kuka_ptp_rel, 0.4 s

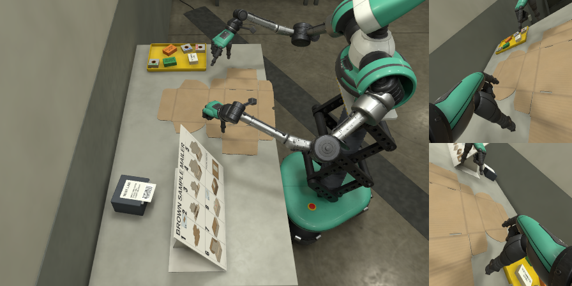R joints 39 33 -10 86 66 -76 -36, 593 -245 114, 15 15 -98, 68 70 21, 70, tips 15 -12 123, 15 103 124, 6 43 75, -10 40 68, -21 39 61. L joints 58 36 -43 77 81 -61 -33, 620 139 114, 12 -17 -98, -58 79 -21, 70, tips 15 12 123, 15 -103 124, 6 -44 74, -10 -40 67, -21 -39 60. Torso joints 291. Base. Camera 618 1160 1208, 0 -63 -77, -100 0 0

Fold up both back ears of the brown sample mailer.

R: PTP_REL {A1 -0.07, A2 -4.28, A3 -2.47, A4 -11.10, A5 -0.70, A6 6.94, A7 -8.85}
R: GRIP(46.0)
R: SET_thumb({thumb_x 0.0, thumb_y 13.2, thumb_z 0.6})
R: SET_index({index_x 0.0, index_y -14.4, index_z -10.1})
L: PTP_REL {A1 -2.30, A2 -6.69, A3 -0.89, A4 -11.87, A5 -0.20, A6 5.41, A7 -9.33}
L: GRIP(44.4)
L: SET_thumb({thumb_x 0.2, thumb_y -15.1, thumb_z -2.5})
L: SET_index({index_x 0.1, index_y 13.0, index_z -8.0})
